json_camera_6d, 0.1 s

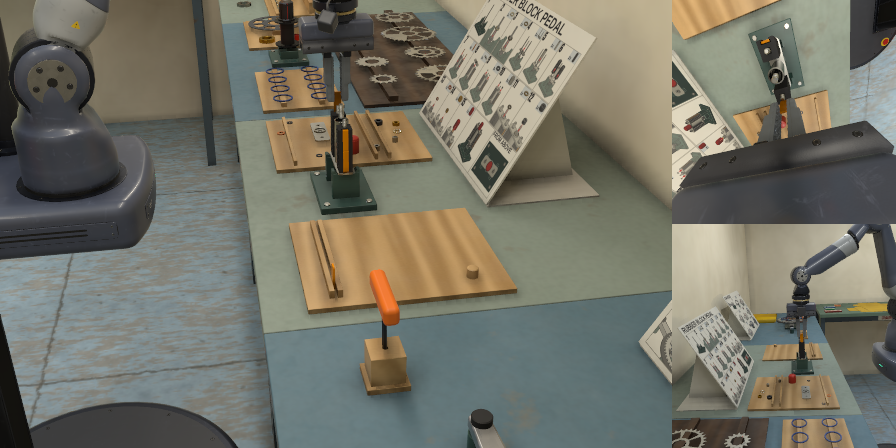R 2 -211 1333, 2 88 47, -99 9 -13, 11. Base. Camera 1456, -2 -88 -47
{"arm": {"position": [0.002, -0.211, 1.333], "rotation": [0.157, 0.463, -0.872, -0.987, 0.093, -0.129], "gripper": 0.011}, "base": [0.000, 0.000, 0.000]}

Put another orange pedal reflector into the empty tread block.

{"arm": {"position": [0.002, -0.209, 1.333], "rotation": [0.157, 0.463, -0.872, -0.987, 0.092, -0.129], "gripper": 0.010}, "base": [0.000, 0.000, 0.000]}
